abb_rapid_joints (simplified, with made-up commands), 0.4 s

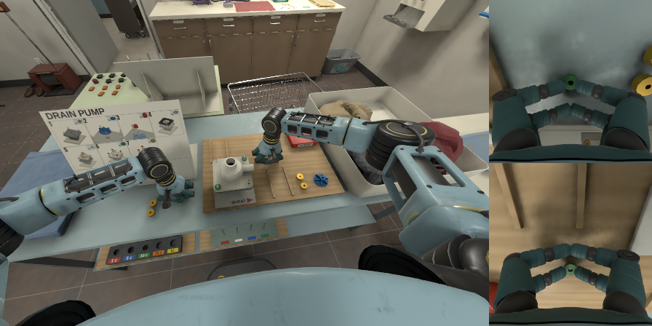R joints 75 35 -95 81 80 -75 -42, 520 -169 13, -1 0 -100, 0 100 0, 0, tips 19 -6 108, 19 6 108, -19 13 108, -19 -14 108. L joints 62 52 -86 109 67 -79 -31, 417 192 -1, 0 0 -100, 0 100 0, 10, tips 19 13 109, 19 -13 108, -19 -6 108, -19 6 108. Torso joints 713. Base. Head -9 54. Camera 126 -11 583, 57 -9 -82, -15 -99 0
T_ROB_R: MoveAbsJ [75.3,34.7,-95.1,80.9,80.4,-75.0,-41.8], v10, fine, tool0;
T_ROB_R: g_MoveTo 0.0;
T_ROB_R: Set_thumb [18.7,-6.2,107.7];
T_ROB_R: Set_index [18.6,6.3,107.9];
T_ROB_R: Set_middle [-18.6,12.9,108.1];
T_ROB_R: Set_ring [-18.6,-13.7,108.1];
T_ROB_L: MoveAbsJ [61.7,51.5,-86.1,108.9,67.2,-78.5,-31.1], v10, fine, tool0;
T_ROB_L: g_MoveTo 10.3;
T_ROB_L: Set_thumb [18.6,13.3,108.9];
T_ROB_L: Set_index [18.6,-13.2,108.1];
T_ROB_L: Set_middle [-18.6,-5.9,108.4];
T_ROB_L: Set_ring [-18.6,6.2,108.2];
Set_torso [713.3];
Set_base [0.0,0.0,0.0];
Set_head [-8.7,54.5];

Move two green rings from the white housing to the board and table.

T_ROB_R: MoveAbsJ [74.7,34.3,-95.3,80.4,79.6,-74.2,-41.7], v20, fine, tool0;
T_ROB_R: Set_thumb [18.7,-4.6,106.8];
T_ROB_R: Set_index [18.6,3.5,106.0];
T_ROB_R: Set_middle [-18.6,10.9,106.8];
T_ROB_R: Set_ring [-18.6,-11.5,106.8];
T_ROB_L: MoveAbsJ [61.3,51.2,-86.4,108.4,66.6,-78.0,-31.0], v20, fine, tool0;
T_ROB_L: g_MoveTo 0.0;
T_ROB_L: Set_thumb [18.7,11.7,107.5];
T_ROB_L: Set_index [18.6,-10.4,106.4];
T_ROB_L: Set_middle [-18.6,-2.8,106.2];
T_ROB_L: Set_ring [-18.6,3.8,106.7];
